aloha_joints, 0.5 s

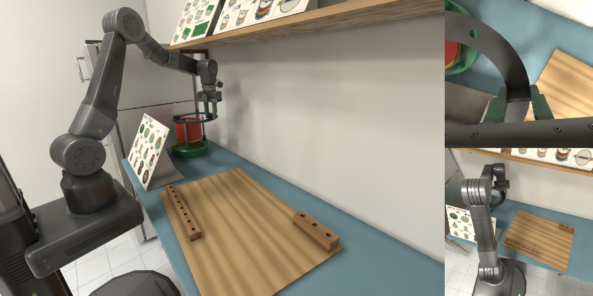R joints -10 40 65 0 75 -5, 636 30 278, 0 -1 -100, 25 -97 0, 33. Torso joints 500. Base. Camera -14 -732 520, 63 67 -39, 72 -70 -4
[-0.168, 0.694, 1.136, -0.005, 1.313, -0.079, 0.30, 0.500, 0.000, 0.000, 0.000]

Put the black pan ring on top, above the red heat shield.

[-0.338, 0.824, 0.914, 0.009, 1.402, 0.085, 0.22, 0.500, 0.000, 0.000, 0.000]
